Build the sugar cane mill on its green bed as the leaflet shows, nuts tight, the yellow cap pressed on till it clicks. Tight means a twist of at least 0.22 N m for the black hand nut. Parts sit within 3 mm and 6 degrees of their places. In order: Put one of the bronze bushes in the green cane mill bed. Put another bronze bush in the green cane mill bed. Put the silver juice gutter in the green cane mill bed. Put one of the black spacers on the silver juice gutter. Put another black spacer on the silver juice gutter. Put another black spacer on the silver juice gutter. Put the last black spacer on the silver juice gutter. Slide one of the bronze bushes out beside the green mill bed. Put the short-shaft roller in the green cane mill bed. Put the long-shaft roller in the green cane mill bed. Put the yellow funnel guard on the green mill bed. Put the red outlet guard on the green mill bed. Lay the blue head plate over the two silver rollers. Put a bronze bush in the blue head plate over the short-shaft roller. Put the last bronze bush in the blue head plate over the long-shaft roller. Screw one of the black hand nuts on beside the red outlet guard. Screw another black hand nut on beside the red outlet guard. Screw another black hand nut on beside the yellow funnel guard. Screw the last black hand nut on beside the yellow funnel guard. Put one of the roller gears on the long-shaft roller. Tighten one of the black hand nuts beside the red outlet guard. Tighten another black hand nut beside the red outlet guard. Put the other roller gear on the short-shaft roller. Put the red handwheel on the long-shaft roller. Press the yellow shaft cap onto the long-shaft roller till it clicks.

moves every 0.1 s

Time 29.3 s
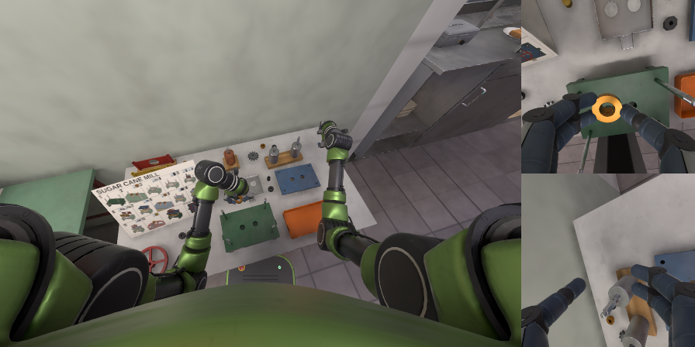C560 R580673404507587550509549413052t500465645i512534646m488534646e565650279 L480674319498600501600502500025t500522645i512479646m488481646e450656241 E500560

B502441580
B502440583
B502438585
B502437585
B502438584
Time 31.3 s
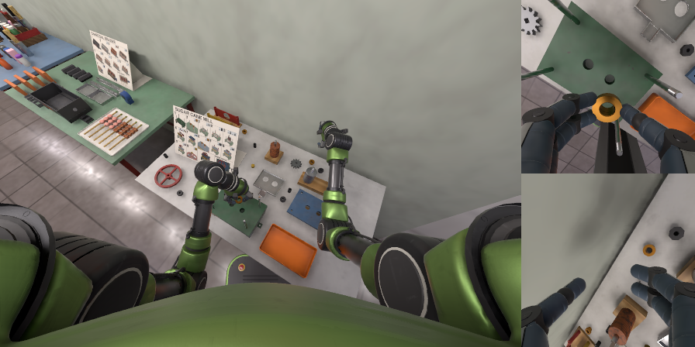C560 R580673404507587550509549413052t500465645i512534646m488534646e564650277 L480674319498600501600502500025t500522645i512479646m488481646e448656242 E500560

hold
hold
R500503499e500504501 L500503499e500504501
R499511499e500511501 L499511499e500512501
R499520499e500520501 L499520499e500520501
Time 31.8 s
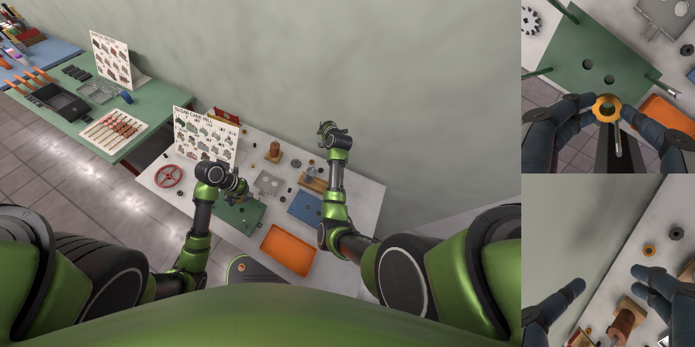C560 R580673404507587550509549413052t500465645i512534646m488534646e563651277 L480674319498600501600502500025t500522645i512479646m488481646e447656242 E500560

R499525499e500525501 L499526499e500526501
R500524499e500526501 L500525499e500527501
R500517499e500520501 L500518499e500520501
hold
hold
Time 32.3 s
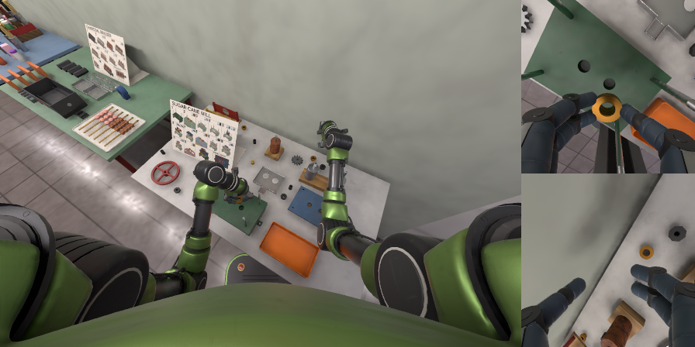C560 R580673404507587550509549413052t500465645i512534646m488534646e564650277 L480674319498600501600502500025t500522645i512479646m488481646e447656242 E500560

hold
hold
R500513499494500501500 L494502502500494500500
R501527500488500502500 L488506506500487500500
R503545500480501503500 L480515512500478500500
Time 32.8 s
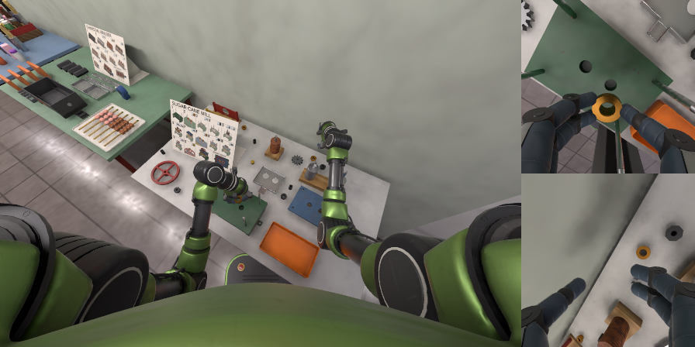C560 R580675404506588547509546412052t500465645i512534646m488534646e564649279 L479675319498600501600502503025t500522645i512479646m488481646e447656242 E500560

R503556501475501503500 L474524516501471500500
R504563500472501504500 L471532518501468500500
R504563500472501504500 L471536517501468500500
R503554500476501504500 L478536513501476500500
R502541499481501503500 L487533507501485500500
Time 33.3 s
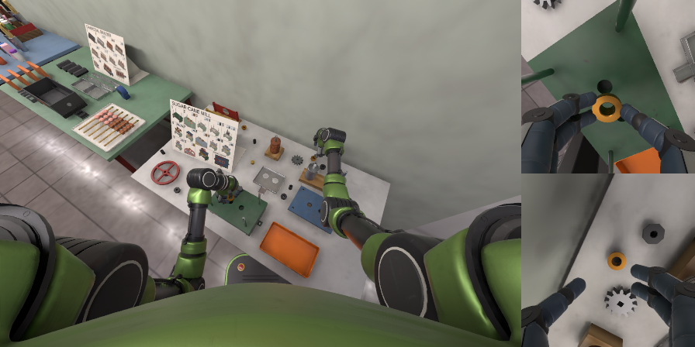C560 R581701404501599511506510401052t500465645i512534646m488534646e567641295 L468687326498600500590502544025t500522645i512479646m488481646e447656236 E500560

R501524499488501501500 L494522502
R501511498 L498512500
R500503498498500500500
hold
hold
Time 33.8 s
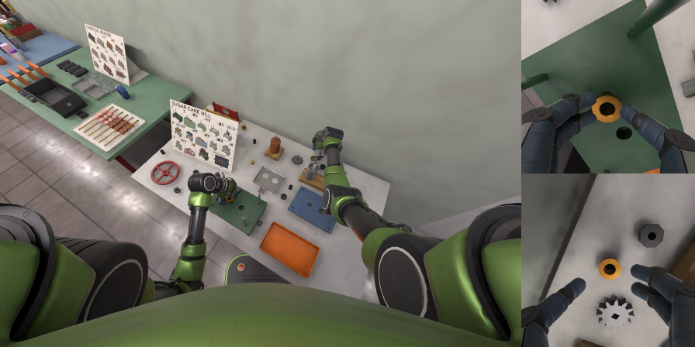C560 R582708404500600500506500400052t500465645i512534646m488534646e568636302 L467693327498600500587502549025t500522645i512479646m488481646e447655234 E500560

hold
hold
hold
R499498499
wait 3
R500508499 L499502498500500499500
R500517498 L499505497500500498500
R500524498 L499507497
